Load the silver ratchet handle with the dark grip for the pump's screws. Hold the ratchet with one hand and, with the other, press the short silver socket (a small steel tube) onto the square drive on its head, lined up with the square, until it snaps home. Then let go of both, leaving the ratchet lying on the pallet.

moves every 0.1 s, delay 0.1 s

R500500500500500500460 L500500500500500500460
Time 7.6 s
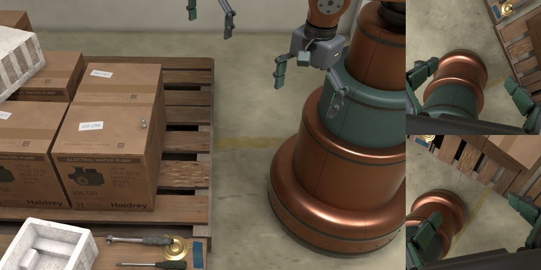C544 R506648517500600500431500572138e531534588 L561648432500600500431500572138e649574438

R491499493500502500460 L487499497499504503460
R477499483500504500460 L468499492498510507460
R464498473500507500460 L450498488496516511460
R458498468500508500460 L444498486496518512460
R458497468500508500460 L443498487496519513460
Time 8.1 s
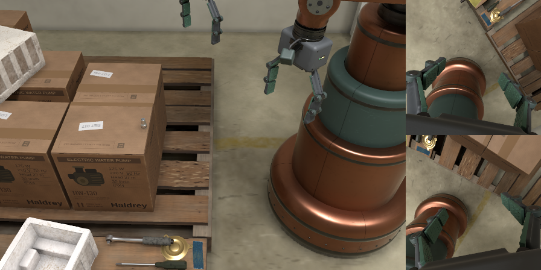C544 R495648509500600500436500577109e527537580 L546648428489599497444497583108e641572433

R459497469500508500460 L444497487496518513460
R459497469500508500460 L444497488496518514460
R458498468500508500460 L444497487496518514460
R458498469500508500465 L444497487496519514466
R459498469500507500500 L444497487496519513500
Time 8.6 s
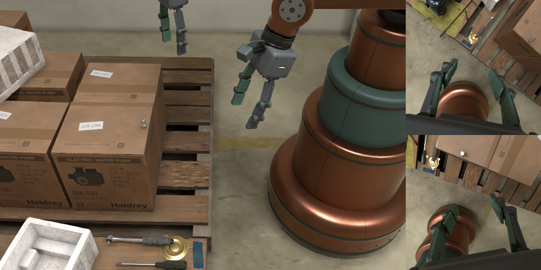C544 R476647495501600500447501585063e519542563 L521647422469595496471494596062e628567424

R459497469500508501500 L444497488496519513500
R459497469500508501500 L444497488496519514500
R458497470500508501500 L444497488496519514500
R459498469500507500500 L443497488496518514500
R468498476500506500500 L455497490496514511500
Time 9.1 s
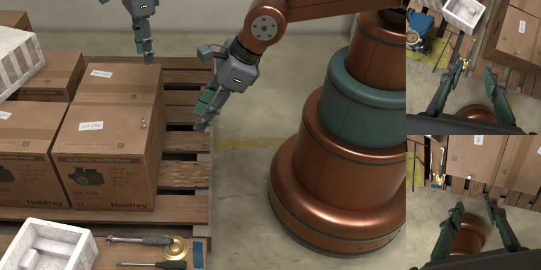C544 R457646481501600499457501590046e512544541 L495646417451587503501498600046e610555420

R483499486 L475497493
R495499497
hold
L501500500
R500500499500500501500
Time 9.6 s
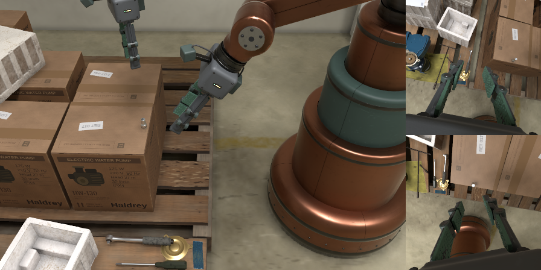C544 R453646477501600499460501592046e511543535 L489645415446584504508500600046e604551421

hold
hold
hold
hold
hold
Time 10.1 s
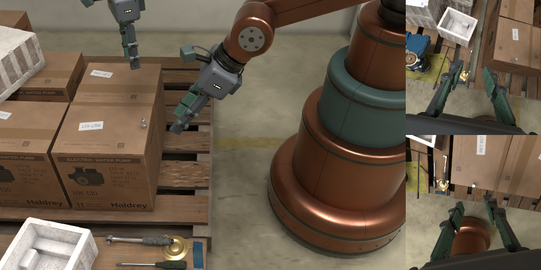C544 R453646477501600499460501592046e511544535 L489645415446584504508500600046e604551421

R500501501 L500499500e502502495
R500504501 Le504506493
R500507500e502511500 Le506512491
R500511500e504516499 Le508516492
R501514500e504520499 L500499500e509520491
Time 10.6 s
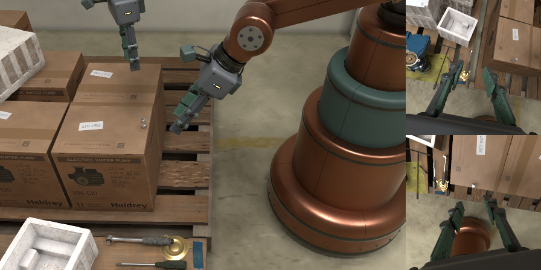C544 R453649477501600499460501592046e511547535 L489645415446584504508500600046e606554419

R501516500e504521499 Le510523490
R501518500e503524500 Le510525489
R500520500e503526500 Le509527489
R500522500e503528500 Le509528488
R500523499e503529500 Le508529489
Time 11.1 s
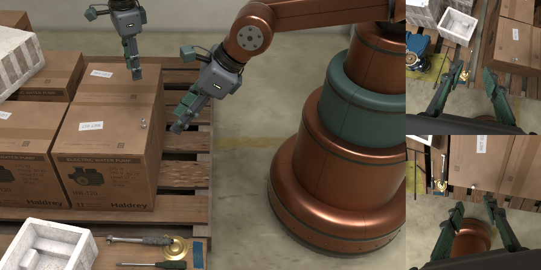C544 R453656477501600499460501592046e513555535 L489645415446584504508500600046e609563415

R501525500e503530500 Le507529489
R501526500e503530499 L500499500e505528490
R500526500e503529499 Le504527491
R500525500e502529499 Le503526491
R500524500e502529500 Le502526492
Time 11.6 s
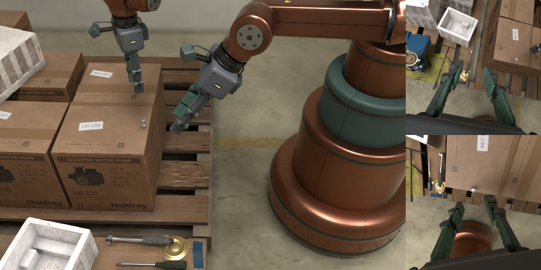C544 R453669477501600499460501592046e514571534 L489645415446584504508500600046e613578409

R500523500e502529501 Le502526492
R500521500e502528501 Le501524492
R500519500e502525501 L500500500e500521493
R500517500e502522500 Le499518494
R500514499e502519499 Le499515496
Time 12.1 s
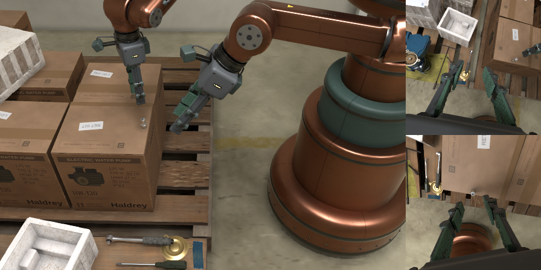C544 R453679477501600499460501592046e515583534 L489645415446584504508500600046e613589406

R501512500e503516499 L500501500e499512497
R501509499e503512499 Le499509498
Re503509498
R500502500
hold
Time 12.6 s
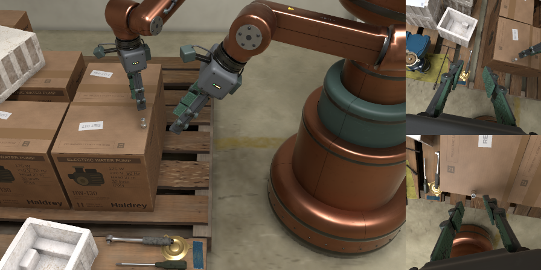C544 R453683477501600499460501592046e516589534 L489645415446584504508500600046e613593405

hold
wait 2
L501501500
L501502500
Re500504503 L500504500e500505501
R500499500 L500505500e500508501
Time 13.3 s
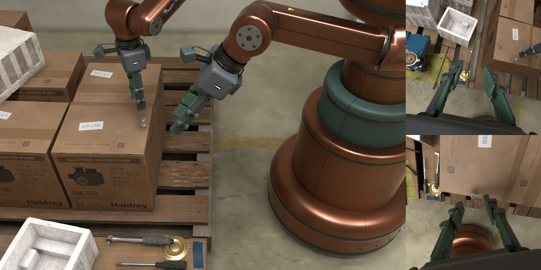C544 R453682477501600499460501592046e516589534 L489646415446584504508500600046e613593405

L500507500e500510501
Re499507505 L500507500e500510501
Re499508505 L501509500e500511501
Re499509506 L501511500e500513501
Re498510506 L500512500e500514501
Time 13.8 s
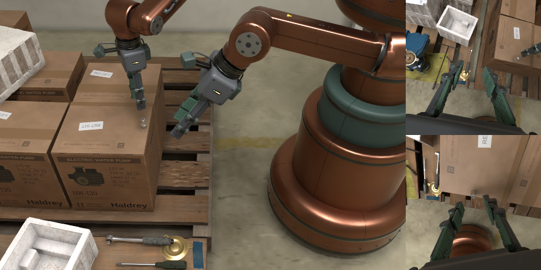C544 R453682477501600499460501592046e516593536 L489650415446584504508500600046e613598406

Re497511507 L500513500e500516501
Re497512507 L500514500e500517501
R500499500e497514508 L500516500e500519500
Re497515508 L500517501e500520500
Re496515508 L500518500e500522500
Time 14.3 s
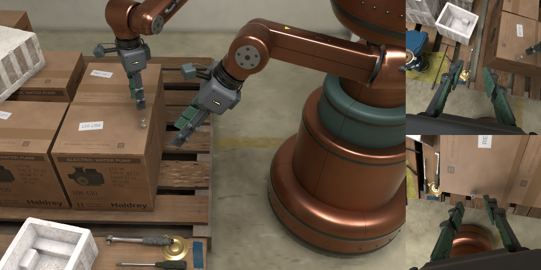C544 R453682477501600499460501592046e514599540 L489657415446584504508500600046e613606406

Re495515508 L500519500e500523500
Re495516508 L500520500e500524500
Re495518508 L501521500e500526500
Re495518508 L501522500e500527499
Re494519508 L501523500e499528499
